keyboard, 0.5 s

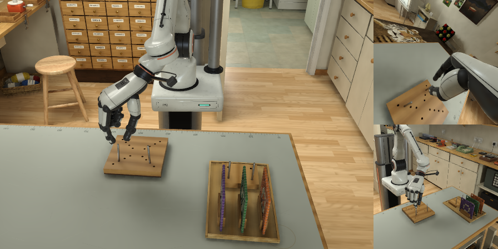R -200 651 892, -8 99 -10, -89 -12 -44, 10, tips 21 44 176, 22 89 178, 9 62 105, -14 57 94, -30 55 85. Base. Camera 772, 0 56 83, 100 -1 0

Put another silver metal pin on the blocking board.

> d74 r20 s16 i2 l2
